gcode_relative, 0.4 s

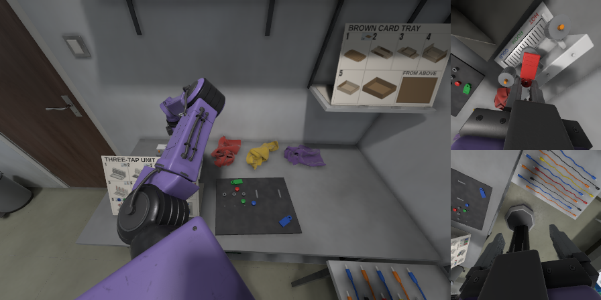R 392 -161 492, 0 0 -100, 0 -100 0, 94. L 285 710 201, 0 -1 -100, 9 100 -1, 20. Base. Head 53 45. Camera 99 65 782, 42 56 -71, 80 -60 0

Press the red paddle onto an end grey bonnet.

T2 G91 G1 X-68.9 Y39.9 Z-3.4 A0.0 B0.2 C36.7 S11.2
